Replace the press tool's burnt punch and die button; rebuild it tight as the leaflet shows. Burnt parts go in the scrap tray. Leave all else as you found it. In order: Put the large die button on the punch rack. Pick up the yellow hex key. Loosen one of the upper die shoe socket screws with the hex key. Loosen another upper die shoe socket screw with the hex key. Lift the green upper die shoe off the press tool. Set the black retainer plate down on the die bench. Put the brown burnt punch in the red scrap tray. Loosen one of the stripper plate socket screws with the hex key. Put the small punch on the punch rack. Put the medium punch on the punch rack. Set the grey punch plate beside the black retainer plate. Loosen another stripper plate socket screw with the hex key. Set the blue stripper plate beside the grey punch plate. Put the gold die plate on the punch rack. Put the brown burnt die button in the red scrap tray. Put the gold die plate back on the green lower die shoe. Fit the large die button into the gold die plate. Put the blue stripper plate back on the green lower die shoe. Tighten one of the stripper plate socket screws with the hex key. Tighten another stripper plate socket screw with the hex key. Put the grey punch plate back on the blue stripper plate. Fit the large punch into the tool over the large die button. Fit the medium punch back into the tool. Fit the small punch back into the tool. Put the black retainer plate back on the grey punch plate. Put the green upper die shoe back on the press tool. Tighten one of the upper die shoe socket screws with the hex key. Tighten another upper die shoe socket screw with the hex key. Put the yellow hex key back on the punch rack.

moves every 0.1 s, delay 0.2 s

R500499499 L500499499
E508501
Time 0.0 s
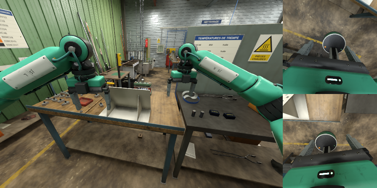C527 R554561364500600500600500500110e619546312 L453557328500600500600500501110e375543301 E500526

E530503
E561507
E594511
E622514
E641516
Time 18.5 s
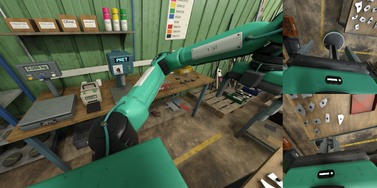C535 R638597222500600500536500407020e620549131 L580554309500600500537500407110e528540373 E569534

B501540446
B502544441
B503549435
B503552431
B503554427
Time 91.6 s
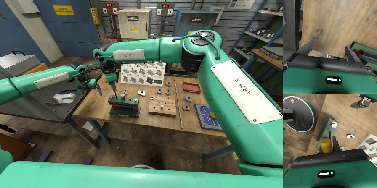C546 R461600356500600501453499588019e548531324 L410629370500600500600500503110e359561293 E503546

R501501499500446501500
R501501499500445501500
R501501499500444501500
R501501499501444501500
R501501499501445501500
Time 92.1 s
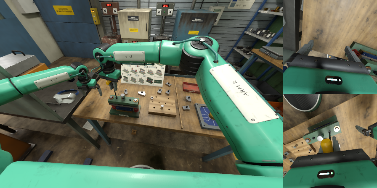C546 R461600356500600500403500526019e548535325 L410629370500600500600500503110e359561293 E503546

R501501500501445501500
R501501500501445501500
R500501500501444501500
R500501500501444502500
R500501500501444502500
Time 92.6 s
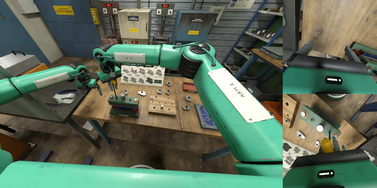C546 R461600356501600500427500432019e549539326 L410629370500600500600500503110e359561294 E503546

R500501500501445502500
R499501500501445502500
R499501500501444502500
R499501499500444502500
R499501499500444502500
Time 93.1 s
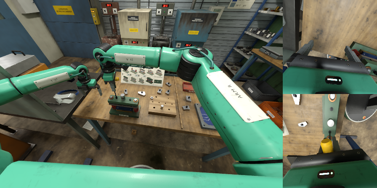C546 R461600356501600500519500402019e549543327 L410629370500600500600500503110e359561293 E503546

R499501498500445502500
R500501498500444502500
R500501498500444502500
R500501498500445501500
R500501498500445501500
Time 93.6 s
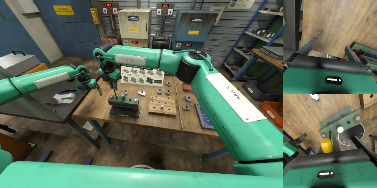C546 R461600356500600500594500465019e549546327 L410629370500600500600500503110e359561293 E503546

R501501498500444501500
R501501498500448501500
R501501499500467500500
R501501499500487500500
hold
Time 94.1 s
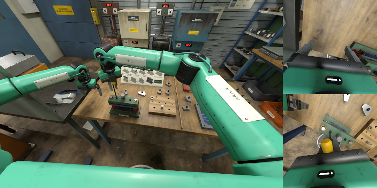C546 R461600356499600500583501556019e550548327 L410629370500600500600500503110e359561293 E503546

hold
R501492498
R502482498500503500500
R505472498500520500500
R508469497500539499500
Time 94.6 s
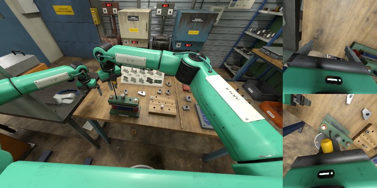C546 R461598356500600500580501560019e550548327 L410629370500600500600500503110e359561293 E503546

R509475497500549499500e504481497
R510483497500552500500
R510489497500554500500
R510492497499554500500
R510495498499554500500
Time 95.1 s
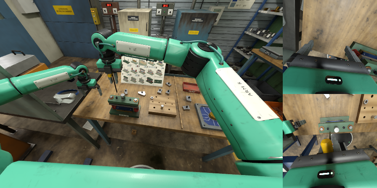C546 R465586355500600500599500487019e553538326 L410629370500600500600500503110e360561293 E503546

R510497497499553499500
R509498497500553499500
R509498497500554500500
R510498497500554500500
R511499497499554500500e506490498
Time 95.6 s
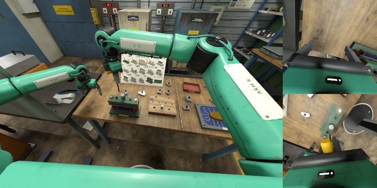C546 R469584354500600500543500410019e557534326 L410629370500600500600500503110e359561293 E503546

R510499497500553499500
R509499497500553499500
R509499497500554500500
R510499497500554500500
R510499497499554499500
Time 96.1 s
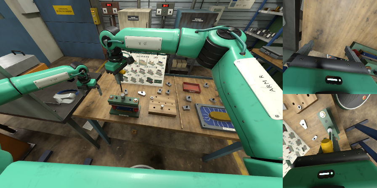C546 R474584354500600500448500415019e562528324 L410629370500600500600500503110e359561293 E503546

R510499497499554499500
R509500497500554499500
R510502497500554500500
R510504497500554500500
R510507498500554499500e502488495
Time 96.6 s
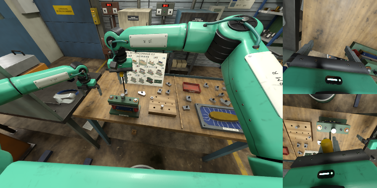C546 R478585353500600500400500498019e566522322 L410629370500600500600500503110e359561293 E503546

R509510498500554499500e500488495
R509514497500552499500e500492496
R508519497500545500500e500498499
R507523497500535500500e499502501
R504518498500520500500e497504502
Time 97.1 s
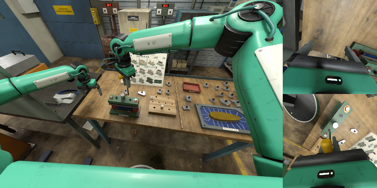C546 R483591352500600500442500581019e568516320 L410629370500600500600500503110e359561293 E503546

R502510498e497505502
R501503499500501500500e498504502
hold
hold
hold
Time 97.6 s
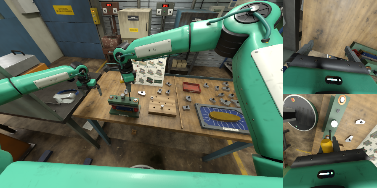C546 R484598352500600500464500593019e568517320 L410629370500600500600500503110e359561293 E503546

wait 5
R501502499
R501505499
R501507499
R501507498
R501504498
R501501498500500501500
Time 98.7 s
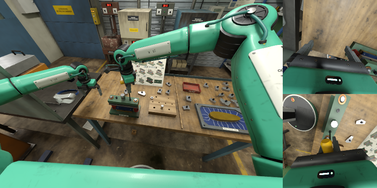C546 R484600352500600500464500593019e567518321 L410629370500600500600500503110e359561293 E503546

hold
hold
R500501499499478500500
R500502499500456500500
R500502499500447501500
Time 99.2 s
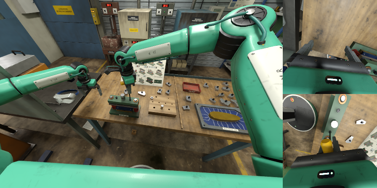C546 R484601352500600501464499593019e568518321 L410629370500600500600500503110e359561293 E503546

R501501499500445502500
R501501500500445502500
R500501500500445501500
R500501500500445501500e501513504
R500501500501446501500
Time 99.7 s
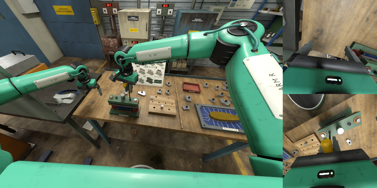C546 R484601352500600500404500530019e570526324 L410629370500600500600500503110e359561293 E503546

R501501500501446501500
R501501500501445502500
R501501501501445502500
R500501501502445502500
R500501500502445502500
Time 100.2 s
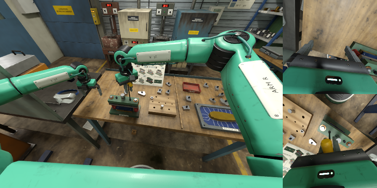C546 R484601352501600499423500436019e572532326 L410629370500600500600500503110e359561294 E503546

R499501500501445502500
R499501500501446502500e502510502
R499501500501446502500
R500501499500445503500
R500501499500445502500
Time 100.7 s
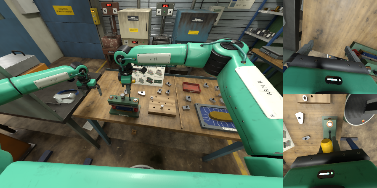C546 R484601352501600500513500401019e572537327 L410629370500600500600500503110e359561293 E503546

R500501499500445502500
R500501498500445502500e499508502
R500501498500445501500
R500501498500449501500
R500501498500468501500
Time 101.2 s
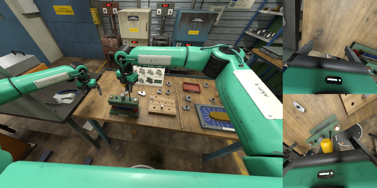C546 R484601353500600500590500457019e573541327 L410629370500600500600500503110e359561293 E503546

R501501499499488501500
hold
hold
R501495498500505500500
R501490498500514500500
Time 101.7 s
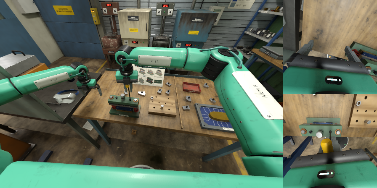C546 R484601353500600500600500504019e574543328 L410629370500600500600500503110e359561293 E503546

R501490498500529500500
R502495498500543500500
R502499498500550500500
R501499498499551500500
R501499499499551500500e496492499
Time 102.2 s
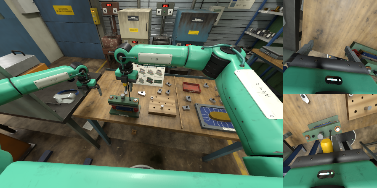C546 R484599352500600500594500465019e574541327 L410629370500600500600500503110e359561293 E503546

R501499499500551499500
R501499498500551499500
R501499498500551500500
R502499498500552500500
R502499499500552500500
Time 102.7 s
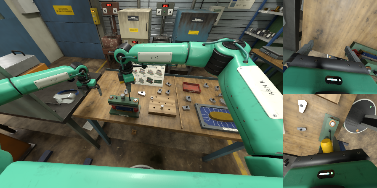C546 R484599352500600500526500403019e573536326 L410629370500600500600500503110e359561293 E503546

R501499499500552500500e496491498
R501499499500551500500
R501499498499551500500
R501499498499551500500
R501500499500551499500
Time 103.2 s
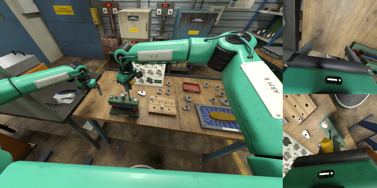C546 R484599352500600500436500423019e573531325 L410629370500600500600500503110e359561293 E503546

R501499499500552499500e493487496
R501499498500552500500
R501499498500551500500
R501499498499551500500
R501499499499552499500
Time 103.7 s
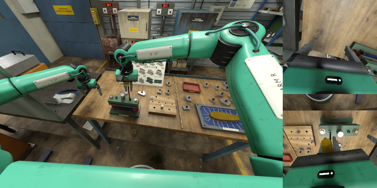C546 R484599352500600500400500507019e571525323 L410629370500600500600500503110e359561293 E503546

R501499499499551499500
R501499499500548500500
R501499499500531500500
hold
hold
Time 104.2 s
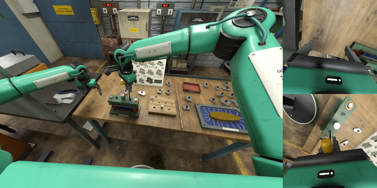C546 R484599352500600500447500585019e568518321 L410629370500600500600500503110e359561293 E503546

hold
hold
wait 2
R502503498501501500500
R502507497
R502506498
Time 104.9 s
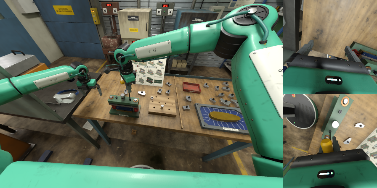C546 R484599352500600500455500589019e568518320 L410629370500600500600500503110e359561293 E503546

hold
hold
R501501499500478500500
R501501499500456500500
R501501500500448500500e502515506
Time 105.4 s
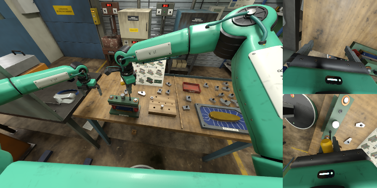C546 R484601352500600501453499588019e568518321 L410629370500600500600500503110e359561293 E503546

R500501500500447501500
R500501500500447501500
R500501500500447501500
R501501500500446501500
R501501500501446501500
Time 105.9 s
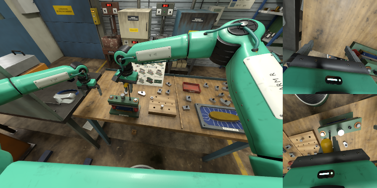C546 R484601352500600500401500513019e570525323 L410629370500600500600500503110e359561293 E503546

R501501500501447501500
R500501500501447501500e501511503
R500501500501447501500
R500500500501447502500
R500500500501446502500
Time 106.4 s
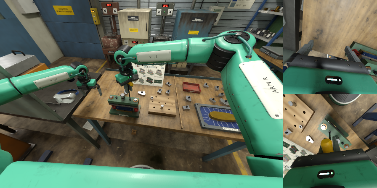C546 R484601352501600500434500425019e571531326 L410629370500600500600500503110e359561293 E503546

R500500500501446502500
R499500500501446502500e502509502
R499500500500447502500
R499500499500447502500
R500500499500447502500
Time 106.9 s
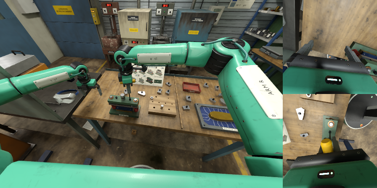C546 R484601352501600500525500403019e572536326 L410629370500600500600500503110e359561293 E503546

R500500498500446502500
R500500498500446502500
R500500498500446501500
R501500498500450501500e500505501
R501500499500468501500
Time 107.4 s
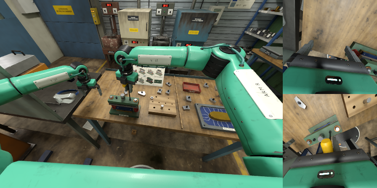C546 R484601352500600501594500467019e573541327 L410629370500600500600500503110e359561293 E503546

hold
hold
hold
R501495499500506500500
R501490498500514500500
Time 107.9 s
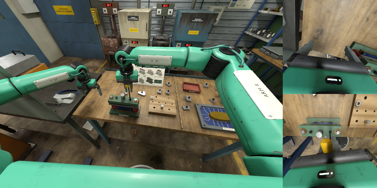C546 R484601352500600500600500504019e574542328 L410629370500600500600500503110e359561293 E503546

R501490498500529500500
R501495498500543500500
R501499498500549500500
R502499498500551500500
R502499498499551500500
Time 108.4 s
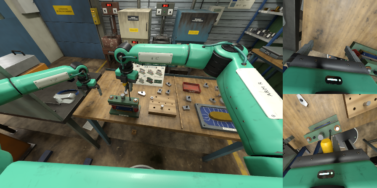C546 R484598352500600501590501456019e574539327 L410629370500600500600500503110e359561293 E503546

R502499498499551500500
R501499498500552500500
R501499498500551500500e497490498
R501499498500551500500
R501499498500552500500
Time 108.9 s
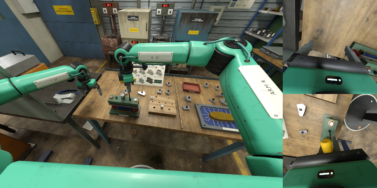C546 R484599352500600500516501401019e574536326 L410629370500600500600500503110e359561293 E503546

R501499499500551500500
R502499499500551500500
R501499499500552500500
R501499498500552500500e494489497
R501499498499551500500
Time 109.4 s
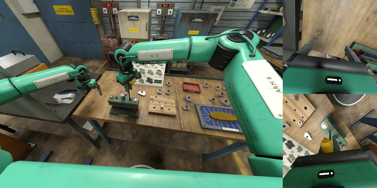C546 R484599352500600501429500429019e573530325 L410629370500600500600500503110e359561293 E503546

R501499499499551500500
R501499499500551500500
R501499499500551499500
R501499498500551499500
R501499498500552500500e492486495
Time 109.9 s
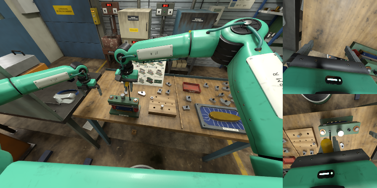C546 R484599352500600501401500517019e571524323 L410629370500600500600500503110e359561293 E503546

R501499499500552500500
R501499499500548500500
R501499499500530500500
R501499498500511500500
hold
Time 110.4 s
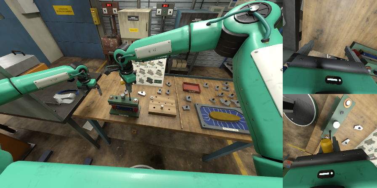C546 R484599352500600501452499588019e568516320 L410629370500600500600500503110e359561293 E503546

hold
R501503499
R501507499
R501506499
R501502499
